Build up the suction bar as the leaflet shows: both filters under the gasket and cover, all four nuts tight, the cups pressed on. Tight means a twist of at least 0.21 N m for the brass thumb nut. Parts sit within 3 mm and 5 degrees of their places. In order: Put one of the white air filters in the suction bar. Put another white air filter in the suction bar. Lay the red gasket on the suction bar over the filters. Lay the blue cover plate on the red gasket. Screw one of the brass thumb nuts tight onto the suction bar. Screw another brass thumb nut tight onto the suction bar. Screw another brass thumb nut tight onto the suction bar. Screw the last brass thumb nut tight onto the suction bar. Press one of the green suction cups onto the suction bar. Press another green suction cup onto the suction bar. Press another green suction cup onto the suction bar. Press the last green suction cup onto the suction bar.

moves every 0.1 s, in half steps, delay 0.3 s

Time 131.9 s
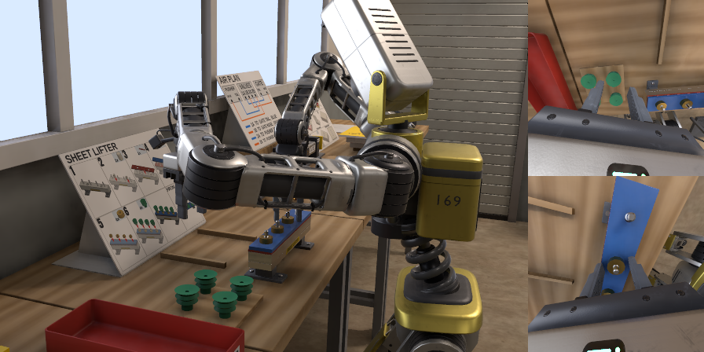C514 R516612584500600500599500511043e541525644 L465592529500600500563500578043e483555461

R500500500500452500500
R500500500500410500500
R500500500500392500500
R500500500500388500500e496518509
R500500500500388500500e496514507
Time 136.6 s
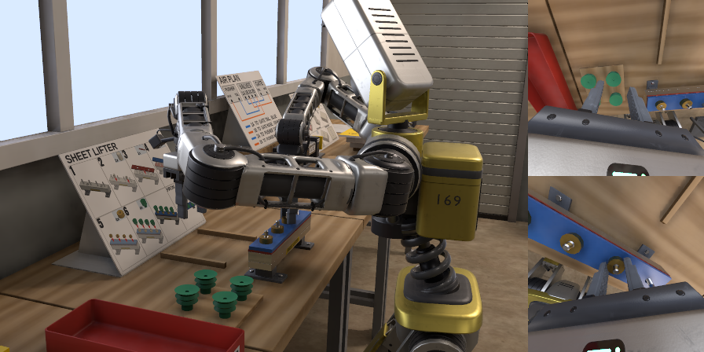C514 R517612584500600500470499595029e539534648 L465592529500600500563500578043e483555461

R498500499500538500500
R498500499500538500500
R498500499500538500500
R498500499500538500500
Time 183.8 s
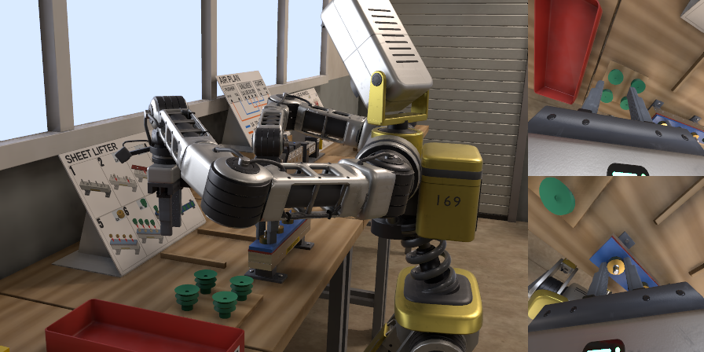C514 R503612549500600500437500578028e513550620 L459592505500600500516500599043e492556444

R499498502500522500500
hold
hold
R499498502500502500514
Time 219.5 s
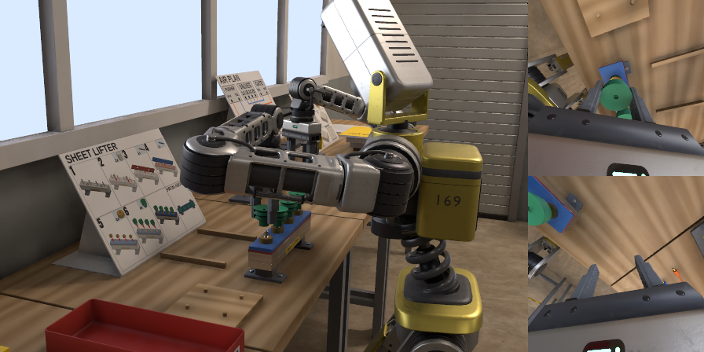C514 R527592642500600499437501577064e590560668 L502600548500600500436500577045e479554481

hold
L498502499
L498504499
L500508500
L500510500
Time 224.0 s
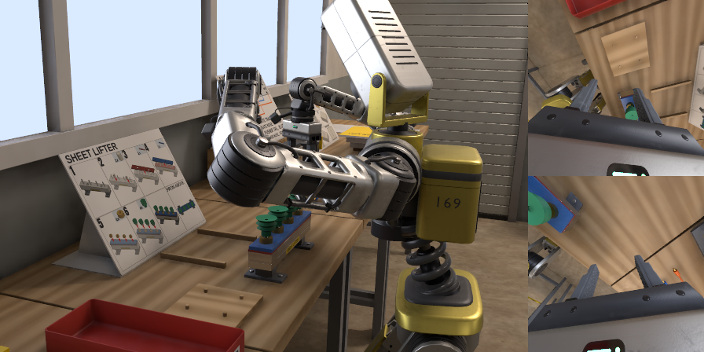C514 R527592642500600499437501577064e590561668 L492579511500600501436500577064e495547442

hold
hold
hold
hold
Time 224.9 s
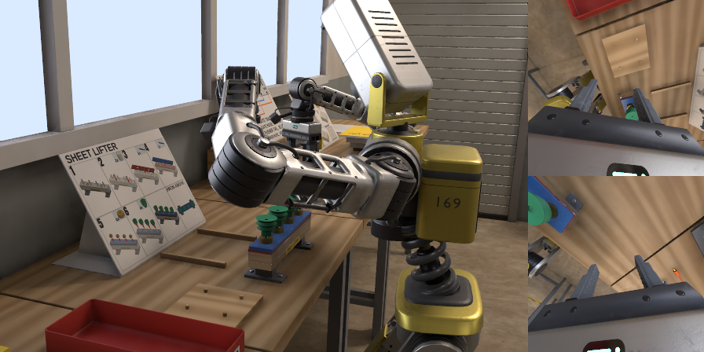C514 R527592642500600499437501577064e590561668 L491578509500600500436500577064e496547441

done
